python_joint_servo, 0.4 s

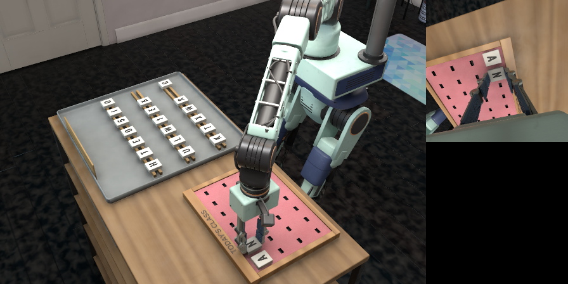R joints -37 66 1 53 -1 60 -52, 556 408 52, 0 1 -100, 100 0 0, 41. Torso joints 404. Base. Camera 976 943 957, -38 -65 -66, -85 52 -1
arm.servo_j([-0.647, 1.153, 0.026, 0.932, -0.021, 1.052, -0.903])
arm.gripper.move(0.041)
torso.move(0.404)
base.move(0.000, 0.000, 0.000)

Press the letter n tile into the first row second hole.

arm.servo_j([-0.648, 1.162, 0.024, 0.935, -0.024, 1.043, -0.900])
arm.gripper.move(0.030)
